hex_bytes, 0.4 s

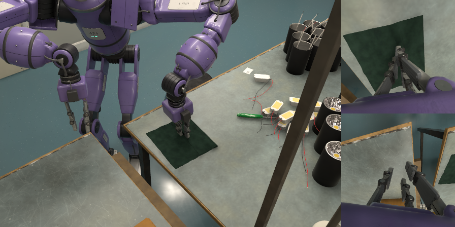R -314 806 817, 6 97 -25, 97 0 24, 30. L 46 929 905, 13 99 8, 83 -15 54, 2. Camera 965, 0 68 73, 100 0 0

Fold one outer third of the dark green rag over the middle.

8007FE800800800801C4F7F97D16FB8AC7FA801F37
